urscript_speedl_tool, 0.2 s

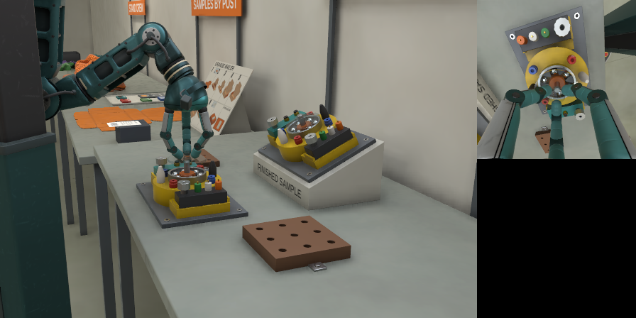R -111 285 1095, 0 100 0, -91 0 40, 21, tips 0 -18 152, 16 10 152, -17 10 152. Base. Camera 400, 0 27 96, 100 0 0

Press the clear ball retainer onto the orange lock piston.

speedl(in_tool([-0.001, 0.000, 0.019, 0.00, 0.00, 0.00]), a=5)
rq_move(244)
set_thumb([0.000, 0.000, 0.000])
set_index([0.000, 0.000, 0.000])
set_middle([0.000, 0.000, 0.000])
set_base([0.000, 0.000, 0.00])
